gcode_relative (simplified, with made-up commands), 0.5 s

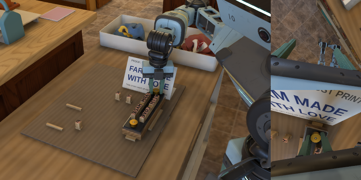R 329 -371 66, 0 0 -100, -98 18 0, 27. L 414 307 329, 0 0 -100, 0 -100 0, 110. Base. Camera 630 496 737, -20 -78 -59, -97 23 2

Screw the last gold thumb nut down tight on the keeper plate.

T1 G91 G1 X-0.5 Y0.4 Z-0.1 A0.1 B0.0 C-9.3 S42.1
